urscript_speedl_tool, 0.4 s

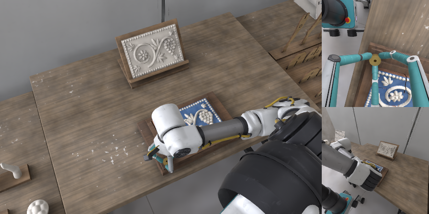R 21 939 376, 0 100 0, -23 0 97, 20, tips 0 -15 198, 13 8 199, -17 9 200. Base. Camera 997, 0 84 55, 100 0 0

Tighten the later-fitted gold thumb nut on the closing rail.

speedl(in_tool([0.000, 0.000, 0.000, 0.00, 0.00, 0.00]), a=5)
rq_move(222)
set_thumb([0.000, -0.048, 0.015])
set_index([0.076, 0.002, 0.026])
set_middle([-0.075, 0.077, 0.044])
set_base([0.000, 0.000, 0.000])
